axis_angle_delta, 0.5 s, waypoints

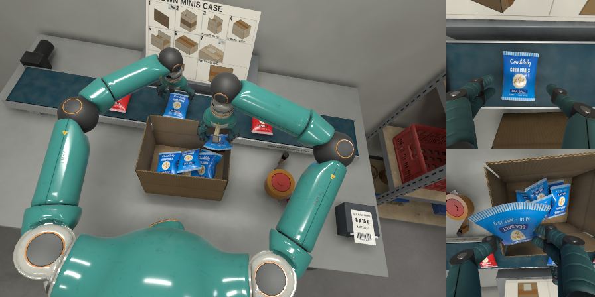R 448 -82 1043, 1 0 -100, 1 100 0, 47, tips 0 -37 145, 12 27 146, -12 26 147. L 673 84 929, 21 0 -98, -6 -100 -1, 85, tips 0 52 146, 12 -50 147, -12 -50 146. Base. Camera 43 -62 1745, 47 -6 -88, 10 -99 11

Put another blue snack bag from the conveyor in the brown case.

right position: -1.1 2.3 -13.5; rotation: 0.01 0.99 0.16 0.8; gripper: 4.4; thumb: 0.0 0.1 -0.1; index: 0.0 -0.2 0.0; middle: 0.0 0.0 0.0
left position: 0.4 0.3 -6.3; rotation: 0.17 0.99 0.04 0.1; gripper: 10.0; thumb: 0.0 0.7 0.0; index: 0.0 -0.8 0.0; middle: 0.0 -0.8 0.0
base: 0.0 0.0 0.0
